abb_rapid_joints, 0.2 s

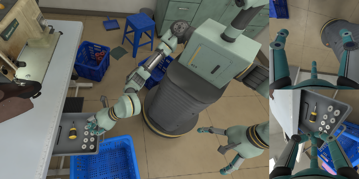R joints 56 5 -27 85 43 -138 -59, 686 -210 118, 57 -40 -72, -36 67 -65, 1, tips 0 -8 147, 7 4 147, -8 5 147. L joints 120 47 -96 112 -106 119 -64, 420 223 250, 0 0 -100, 0 -100 0, 142, tips 0 82 147, 71 -41 147, -71 -41 147. Torso joints 142. Camera 718 2 734, -44 -29 -85, -67 74 10
T_ROB_R: MoveAbsJ [55.7,5.4,-27.1,85.1,43.3,-138.0,-58.8], vmax, fine, tool0;
T_ROB_R: g_MoveTo 1.3;
T_ROB_R: Set_thumb [0.0,-8.0,147.0];
T_ROB_R: Set_index [7.0,4.1,147.4];
T_ROB_R: Set_middle [-8.4,5.0,147.1];
T_ROB_L: MoveAbsJ [119.7,46.6,-96.1,112.2,-105.9,119.4,-64.5], vmax, fine, tool0;
T_ROB_L: g_MoveTo 142.1;
T_ROB_L: Set_thumb [0.0,82.0,146.6];
T_ROB_L: Set_index [71.1,-41.0,146.5];
T_ROB_L: Set_middle [-71.1,-41.0,146.5];
Set_torso [142.3];

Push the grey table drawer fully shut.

T_ROB_R: MoveAbsJ [51.8,4.7,-33.6,91.7,37.5,-140.5,-57.4], vmax, fine, tool0;
T_ROB_R: g_MoveTo 0.0;
T_ROB_R: Set_thumb [0.0,-5.4,146.6];
T_ROB_R: Set_index [3.4,1.8,146.8];
T_ROB_R: Set_middle [-4.7,2.7,147.0];
